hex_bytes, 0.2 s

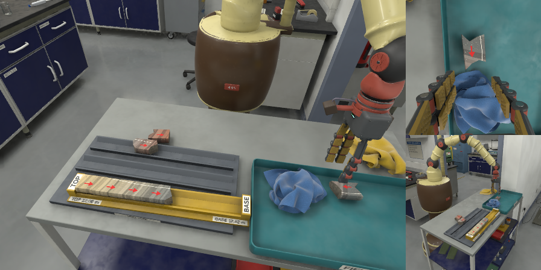R 362 472 417, 0 100 -6, -12 -6 -99, 60. Base. Camera 583, 2 67 74, 100 -3 0

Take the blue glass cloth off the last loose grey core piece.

6D780B78B8817F38368BF800800800
